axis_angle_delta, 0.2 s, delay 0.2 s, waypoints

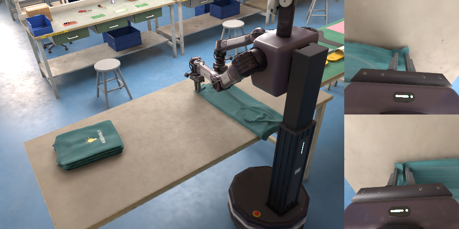R 641 -108 18, 0 1 -100, -100 0 0, 21. L 627 104 19, -5 0 -100, 100 -1 -5, 19. Base. Camera -882 1193 1147, 71 -40 -58, -54 -84 -8

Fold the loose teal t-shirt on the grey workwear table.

right position: -0.7 -0.1 -0.2; rotation: -0.88 0.33 -0.33 0.6; gripper: 1.0
left position: -0.7 0.0 -0.4; rotation: 0.40 -0.07 0.91 0.1; gripper: 1.0
base: 0.1 0.0 0.0
